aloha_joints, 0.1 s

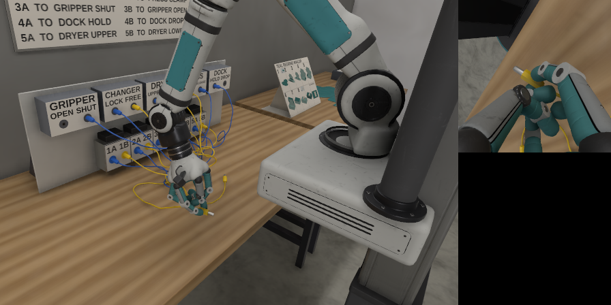R joints -23 39 121 7 45 34, 349 149 85, -42 -8 -90, 87 -31 -37, 29, tips 0 29 98, 10 -7 145, 16 22 108, -10 7 145, 15 5 119. Torso joints 784. Base. Camera -81 675 593, 51 -74 -45, -80 -60 9
[-0.404, 0.681, 2.114, 0.127, 0.780, 0.596, 0.18, 0.000, 0.029, 0.098, 0.010, -0.007, 0.145, 0.016, 0.022, 0.108, -0.010, 0.007, 0.145, 0.015, 0.005, 0.119, 0.784, 0.000, 0.000, 0.000]

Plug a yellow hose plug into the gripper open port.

[-0.413, 0.645, 2.123, 0.112, 0.770, 0.525, 0.16, 0.000, 0.028, 0.100, -0.007, 0.002, 0.133, 0.016, 0.022, 0.108, 0.004, -0.005, 0.134, 0.016, 0.005, 0.117, 0.784, 0.000, 0.000, 0.000]
